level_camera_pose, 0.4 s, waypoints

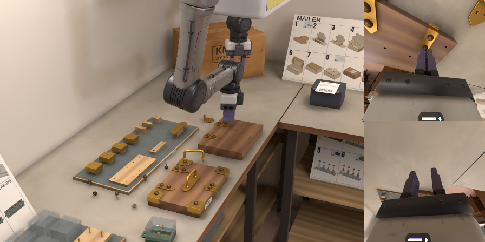R 214 701 1992, 0 100 0, 100 0 4, 30. L 159 788 1689, 0 100 0, 17 0 98, 2. Base. Camera 1648, 0 43 90, 100 1 0
R553675748500600500600500504030 L540697672500600500517500598002 B500500500

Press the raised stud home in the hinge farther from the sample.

R553675748500600500600500505030 L540697672500600500517500598000
